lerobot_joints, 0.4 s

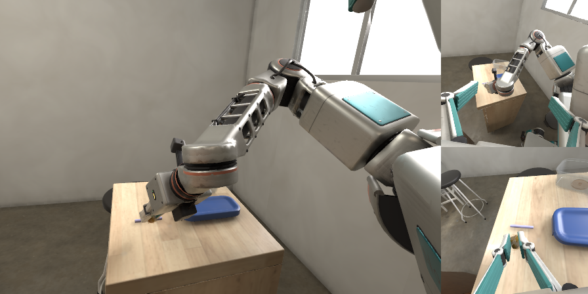R joints 146 27 -119 125 -150 106 92, 654 -206 57, 65 -31 -69, -45 -89 -2, 17. L joints 138 40 -46 123 -91 82 5, 409 19 420, 25 -83 -50, -96 -27 -2, 144. Torso joints 117. Camera 339 196 355, 36 -90 -25, -91 -40 10
{"right_j1.pos": 145.8, "right_j2.pos": 27.1, "right_j3.pos": -118.7, "right_j4.pos": 125.0, "right_j5.pos": -150.5, "right_j6.pos": 106.1, "right_j7.pos": 92.3, "right_grip.pos": 12, "left_j1.pos": 137.8, "left_j2.pos": 39.5, "left_j3.pos": -45.7, "left_j4.pos": 123.4, "left_j5.pos": -91.2, "left_j6.pos": 82.2, "left_j7.pos": 5.5, "left_grip.pos": 100, "t1.pos": 116.8}

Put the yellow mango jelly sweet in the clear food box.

{"right_j1.pos": 149.8, "right_j2.pos": 38.9, "right_j3.pos": -119.3, "right_j4.pos": 118.1, "right_j5.pos": -142.2, "right_j6.pos": 109.0, "right_j7.pos": 85.3, "right_grip.pos": 5, "left_j1.pos": 137.9, "left_j2.pos": 39.5, "left_j3.pos": -45.8, "left_j4.pos": 123.4, "left_j5.pos": -91.2, "left_j6.pos": 82.3, "left_j7.pos": 5.5, "left_grip.pos": 100, "t1.pos": 116.6}
